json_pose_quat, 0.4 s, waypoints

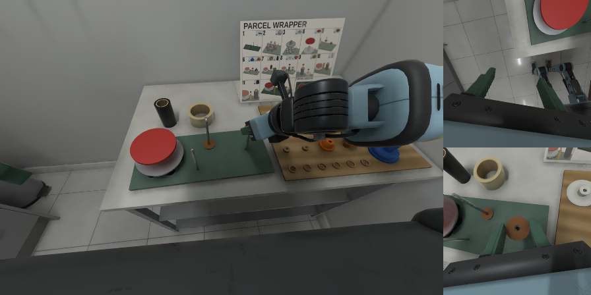R 492 -117 128, 58 25 -78, 40 -92 0, 43. L 339 328 241, 9 -4 -99, -38 -92 0, 80. Base. Head -5 54. Camera 206 -5 441, 58 -5 -81, -8 -100 0
{"right": {"position": [0.492, -0.117, 0.128], "rotation": [0.067, -0.924, -0.191, -0.325], "gripper": 0.043}, "left": {"position": [0.339, 0.328, 0.241], "rotation": [0.009, 0.980, -0.194, 0.050], "gripper": 0.080}, "base": [0.000, 0.000, 0.000], "head": [-0.080, 0.949]}

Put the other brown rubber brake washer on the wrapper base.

{"right": {"position": [0.492, -0.114, 0.122], "rotation": [0.068, -0.924, -0.190, -0.326], "gripper": 0.037}}
